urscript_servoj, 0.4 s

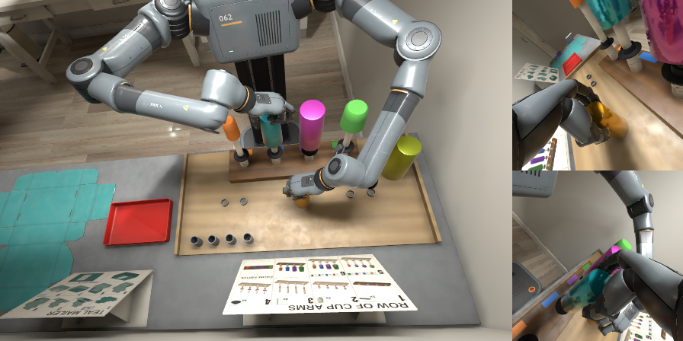R joints 76 63 -70 114 -65 57 140, 380 18 307, 0 1 -100, -18 98 1, 68, tips 17 4 123, 27 89 125, 6 89 125, -13 41 67. L joints 69 54 -92 78 -47 50 92, 533 85 108, 2 0 -100, 17 99 0, 43, tips 16 -17 123, 26 -77 125, 6 -76 124, -13 -41 63. Torso joints 698. Base. Camera 848 23 948, -44 -9 -89, 9 99 -14
servoj([1.3319, 1.0922, -1.2184, 1.9973, -1.1290, 0.9967, 2.4367]) # right
rq_move(74) # right
set_thumb([0.017, 0.004, 0.123]) # right
set_index([0.027, 0.089, 0.125]) # right
set_middle([0.006, 0.089, 0.125]) # right
set_ring([-0.013, 0.041, 0.067]) # right
servoj([1.2019, 0.9501, -1.6083, 1.3614, -0.8116, 0.8704, 1.6040]) # left
rq_move(140) # left
set_thumb([0.016, -0.017, 0.123]) # left
set_index([0.026, -0.077, 0.125]) # left
set_middle([0.006, -0.076, 0.124]) # left
set_ring([-0.013, -0.041, 0.063]) # left
set_torso([0.698])
set_base([0.000, 0.000, 0.0000])

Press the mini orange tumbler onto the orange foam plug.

servoj([1.3796, 1.1083, -1.1803, 1.9974, -1.0845, 1.0417, 2.4650]) # right
rq_move(73) # right
set_index([0.028, 0.089, 0.125]) # right
set_ring([-0.013, 0.040, 0.066]) # right
servoj([1.2456, 0.9949, -1.5990, 1.4165, -0.8152, 0.8939, 1.6491]) # left
rq_move(180) # left
set_thumb([0.020, -0.048, 0.115]) # left
set_index([0.025, -0.060, 0.122]) # left
set_middle([0.006, -0.059, 0.120]) # left
set_ring([-0.013, -0.041, 0.059]) # left
set_base([0.000, 0.000, -0.0004])
